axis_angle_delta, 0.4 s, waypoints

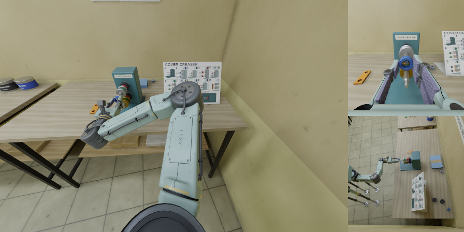R 814 178 167, 99 -13 0, -13 -99 0, 32. Base. Head -12 40. Camera 239 -17 504, 75 -15 -64, -20 -98 0

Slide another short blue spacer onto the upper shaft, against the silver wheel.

position: 1.0 -0.2 0.0; gripper: 2.2
base: 0.0 0.0 0.0
